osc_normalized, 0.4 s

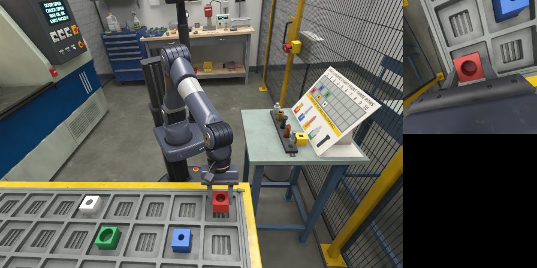R 617 -47 114, 26 -14 -96, -50 -86 -1, 50. Base. Camera 945 -230 678, -73 31 -61, 44 89 -8

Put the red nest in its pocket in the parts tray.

[-0.014, 0.004, -0.176, -0.007, -0.012, -0.001, 0.27, 0.000, 0.000, 0.000]
